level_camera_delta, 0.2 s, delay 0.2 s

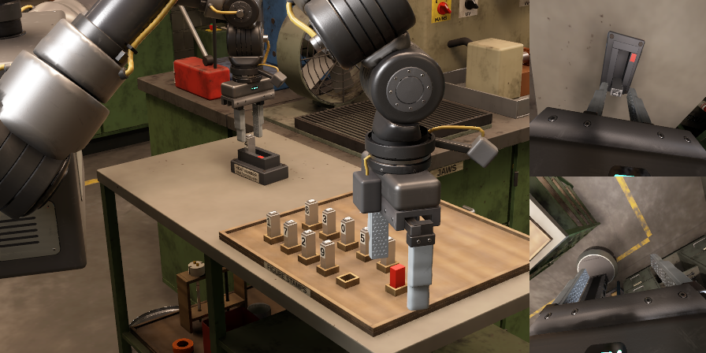R 125 420 813, 0 100 0, 20 0 -98, 110. L -55 568 1770, 0 100 1, -77 0 -63, 35. Camera 1510, -1 35 94, 100 4 0

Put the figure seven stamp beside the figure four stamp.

R500500500 L514467431499501500500
